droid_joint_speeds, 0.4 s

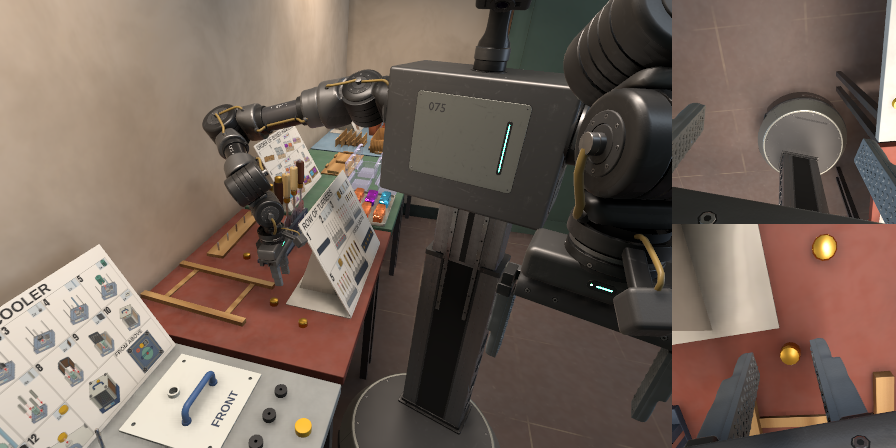R joints 49 69 -82 130 -76 -21 37, 256 -376 115, -14 8 -99, 94 34 -11, 39. L joints 129 21 -129 85 -71 38 147, 581 252 465, 0 0 -100, 0 -100 0, 110. Torso joints 837. Camera 917 219 747, -74 -48 -47, -56 83 3

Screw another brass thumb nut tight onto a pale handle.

[-0.01, -0.57, -0.33, -0.39, 0.20, -0.23, -1.28, 0.65, 0.01, 0.00, 0.00, 0.00, 0.00, 0.00, 0.00, 0.00, -0.002]
